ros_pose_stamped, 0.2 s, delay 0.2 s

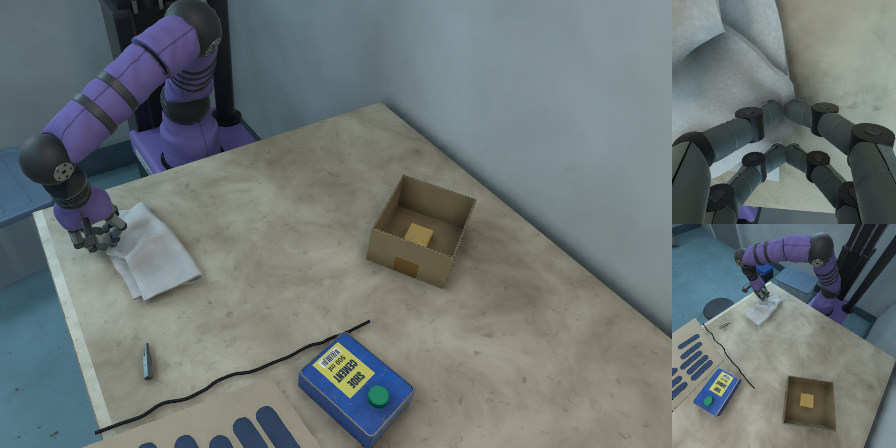R 358 -296 24, -21 19 -96, -13 -98 -16, 0, tips 18 -8 146, 18 8 146, -18 6 147, -18 -5 148. Camera 1158 -376 801, -55 44 -71, 56 83 8
pose: {position: {x: 0.3576, y: -0.2959, z: 0.0239}, orientation: {x: -0.988, y: 0.058, z: 0.113, w: 0.089}}
gripper: {position: 0.0001}
thumb: {thumb_x: 0.0185, thumb_y: -0.0080, thumb_z: 0.1463}
index: {index_x: 0.0184, index_y: 0.0081, index_z: 0.1462}
middle: {middle_x: -0.0184, middle_y: 0.0064, middle_z: 0.1472}
ring: {ring_x: -0.0184, ring_y: -0.0046, ring_z: 0.1475}

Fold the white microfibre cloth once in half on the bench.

pose: {position: {x: 0.3573, y: -0.2920, z: 0.0355}, orientation: {x: -0.988, y: 0.058, z: 0.114, w: 0.089}}
gripper: {position: 0.0000}
thumb: {thumb_x: 0.0186, thumb_y: 0.0003, thumb_z: 0.1427}
index: {index_x: 0.0184, index_y: -0.0041, index_z: 0.1410}
middle: {middle_x: -0.0184, middle_y: -0.0084, middle_z: 0.1401}
ring: {ring_x: -0.0184, ring_y: 0.0101, ring_z: 0.1403}
